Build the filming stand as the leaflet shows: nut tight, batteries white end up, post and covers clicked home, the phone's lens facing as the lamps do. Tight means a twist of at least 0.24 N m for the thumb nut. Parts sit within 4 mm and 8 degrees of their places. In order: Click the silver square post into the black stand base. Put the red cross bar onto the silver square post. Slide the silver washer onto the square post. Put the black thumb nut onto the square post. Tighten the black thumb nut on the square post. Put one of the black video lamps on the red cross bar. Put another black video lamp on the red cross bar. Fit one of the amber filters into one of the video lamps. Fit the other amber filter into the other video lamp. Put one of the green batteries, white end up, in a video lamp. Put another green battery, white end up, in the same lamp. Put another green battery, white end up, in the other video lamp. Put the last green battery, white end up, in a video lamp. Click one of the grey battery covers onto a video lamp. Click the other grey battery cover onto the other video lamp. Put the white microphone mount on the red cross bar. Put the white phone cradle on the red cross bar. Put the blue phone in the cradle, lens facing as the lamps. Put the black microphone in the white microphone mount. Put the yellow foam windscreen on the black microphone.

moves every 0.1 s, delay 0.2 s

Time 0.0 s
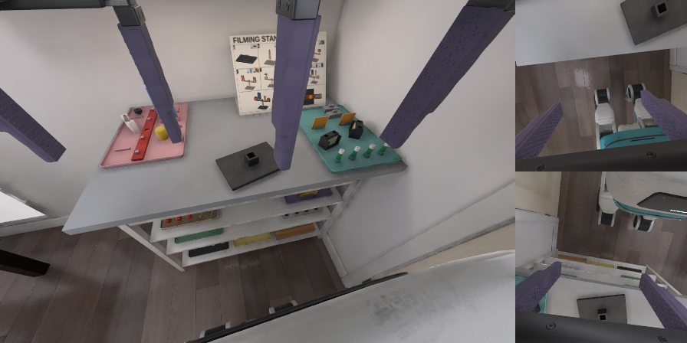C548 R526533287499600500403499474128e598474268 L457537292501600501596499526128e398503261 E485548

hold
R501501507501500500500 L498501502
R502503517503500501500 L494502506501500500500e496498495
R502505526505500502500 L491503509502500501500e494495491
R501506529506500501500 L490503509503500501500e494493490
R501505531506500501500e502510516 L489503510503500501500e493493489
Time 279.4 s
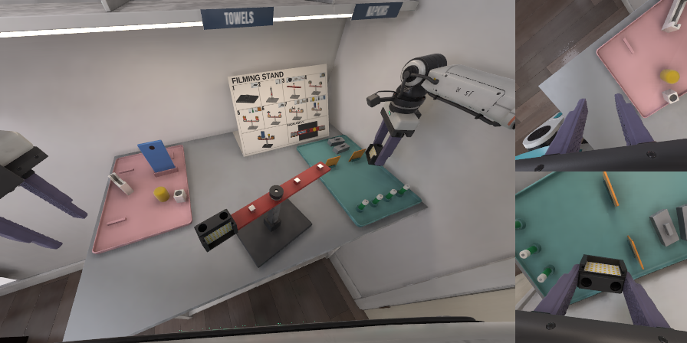C548 R605602357510599499523499597066e614534286 L414579281500600501512499599045e365533230 E497548

R496496497500497500500
R491491495500493500500
R489489494500491500500
R488488494500491500500
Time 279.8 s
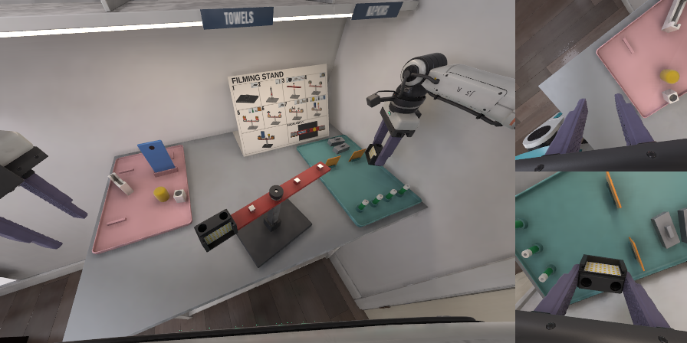C548 R604601356510599499518499598066e615534285 L414579281500600501512499599045e365533230 E497548

R488488493500490500500
R488488492499490500500
R487487492499490501500
R486486493500489501500
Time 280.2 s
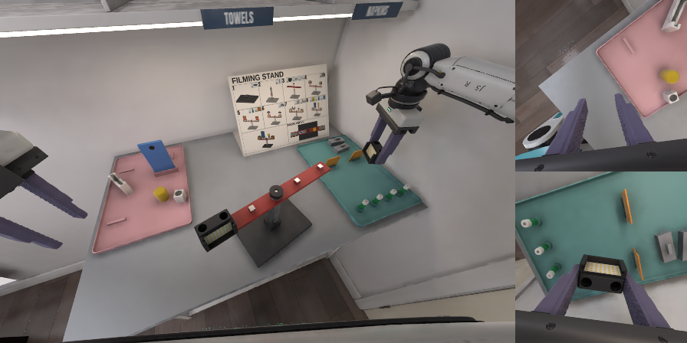C548 R599596354511599501505499600066e616532284 L414579281500600501512499599045e365533230 E497548

R487488493500488500500
R488489493499488500500
R487489493499488500500e501492498
R486490493500487500500
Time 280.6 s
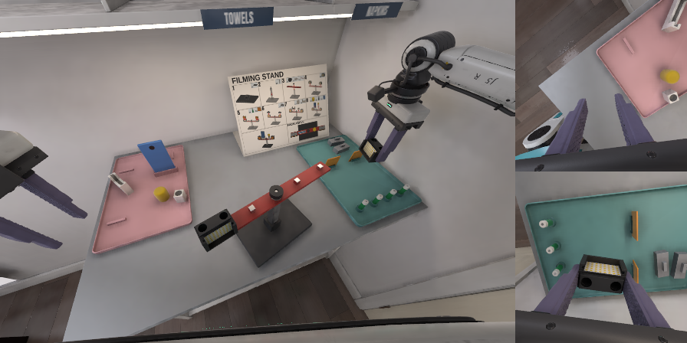C548 R594591351510599502487499599066e617530282 L414579281500600501512499599045e365533230 E497548

R487491493500487500500
R487491493499487500500
R486491493499487500500
R485491493500486500500
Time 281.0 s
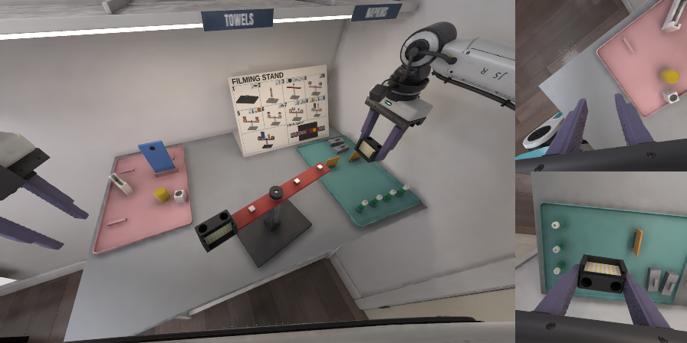C548 R588587348510599504468499595066e618528281 L414580281500600501512499599045e365533230 E497548

R486492493500486501500
R487493493500486501500
R488493494500485500500
R489492494500485500500
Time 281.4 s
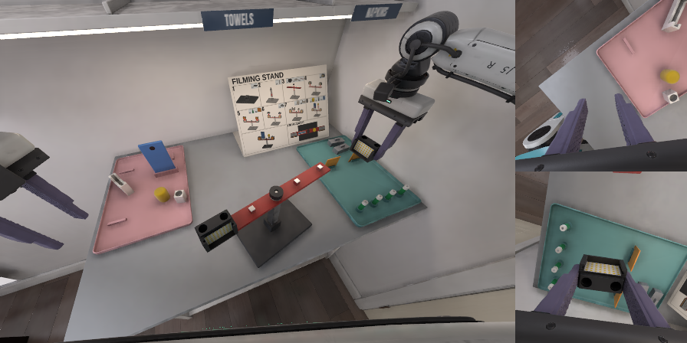C548 R582583345508599506449499586066e618527281 L414580281500600501512499599045e365533230 E497548

R488492494499485500500
R488492494499485500500
R487492493500485500500
R487493493500485500500
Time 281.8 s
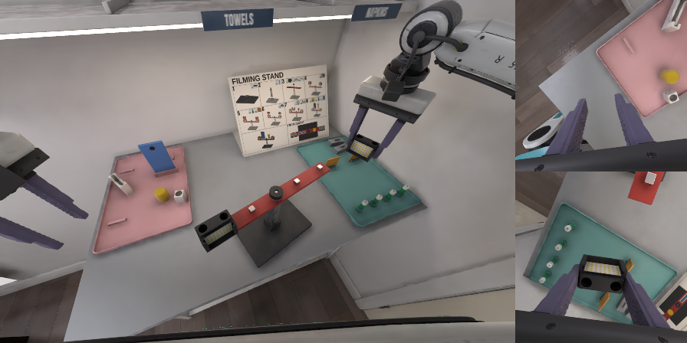C548 R576579342507599507428500569066e618526281 L414580281500600501512499599045e365533229 E497548

R487494493500485500500
R486495493500485500500
R487495494500485500500
R488495495500486501500
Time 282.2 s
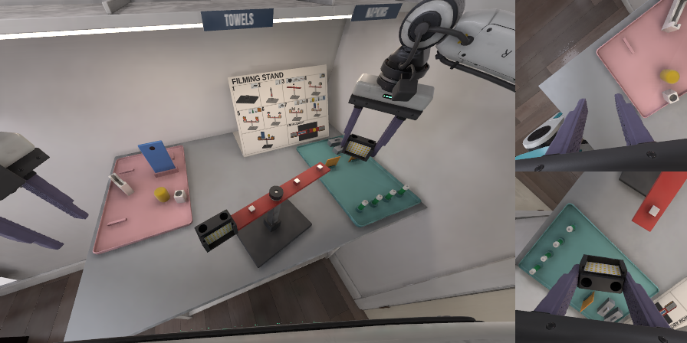C548 R571577339505599509415500553066e618525281 L414580281500600501512499599045e365533229 E497548

R493497496499492501500
hold
R500500500500500500500
hold
